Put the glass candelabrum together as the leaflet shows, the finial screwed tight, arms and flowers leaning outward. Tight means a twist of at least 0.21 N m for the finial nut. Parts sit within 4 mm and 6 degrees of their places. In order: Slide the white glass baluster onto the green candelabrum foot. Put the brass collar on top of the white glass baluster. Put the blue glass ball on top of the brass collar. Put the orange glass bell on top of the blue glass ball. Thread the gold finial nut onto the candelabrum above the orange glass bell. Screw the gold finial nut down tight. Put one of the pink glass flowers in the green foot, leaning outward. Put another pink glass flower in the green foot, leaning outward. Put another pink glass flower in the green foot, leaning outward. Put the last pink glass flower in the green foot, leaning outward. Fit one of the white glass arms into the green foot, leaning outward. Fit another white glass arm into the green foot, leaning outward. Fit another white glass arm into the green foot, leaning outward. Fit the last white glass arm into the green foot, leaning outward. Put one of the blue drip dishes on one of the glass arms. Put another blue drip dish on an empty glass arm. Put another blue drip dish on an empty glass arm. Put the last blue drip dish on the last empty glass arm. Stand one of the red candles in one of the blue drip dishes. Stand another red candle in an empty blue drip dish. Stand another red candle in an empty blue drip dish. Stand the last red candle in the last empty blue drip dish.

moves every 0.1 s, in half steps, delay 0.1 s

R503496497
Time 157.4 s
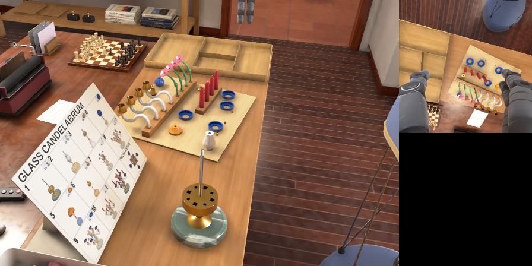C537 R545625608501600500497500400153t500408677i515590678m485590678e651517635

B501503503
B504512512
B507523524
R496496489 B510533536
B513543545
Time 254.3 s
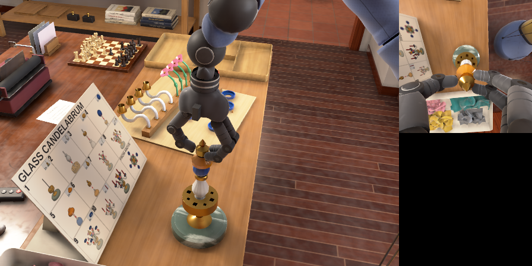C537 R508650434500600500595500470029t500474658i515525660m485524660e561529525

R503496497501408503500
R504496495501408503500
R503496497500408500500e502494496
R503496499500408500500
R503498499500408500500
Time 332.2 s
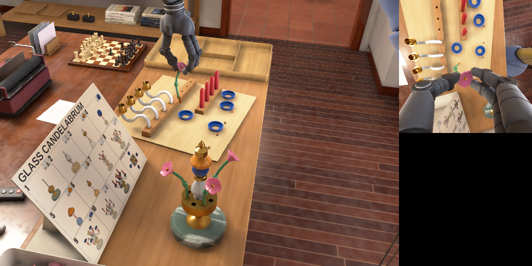C537 R493651543512599497590487458020t500478676i515520678m485521678e588514533

R506484419487432505500e504516520
R505484421489432506500e501510512
R507486422488432508500e499510513
R505484421488432508500e498508510
R505484421490432508500e495516515
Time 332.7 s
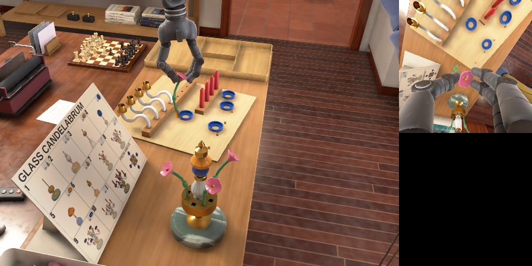C537 R494648520511599493597491524020t500478676i515520678m485521678e591515536

R506484419490432508500e493510506
R506486419490432508500e491510505
R507486417490430508500e490514508
R507488417489430510500
R509490414489432510500e487508500
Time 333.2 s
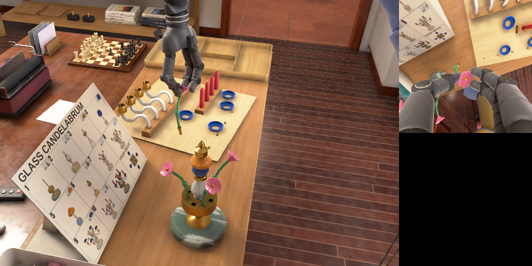C537 R495644498509599490560503580020t500478676i515520678m485521678e591516537

R511488408491432511500e481516507
R512492407491434511500e479508497
R513496405491436511500
R513500405491444509500
R515504410492454507500e467526505
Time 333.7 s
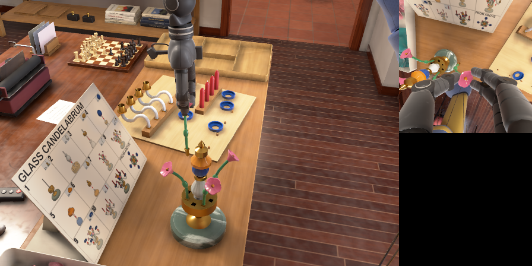C537 R498643473507599487498513599020t500478676i515520678m485521678e587515534

R516510428495468506500e468538516
R513514447496480505500
R511508461497490503500
R510504474
R508500488
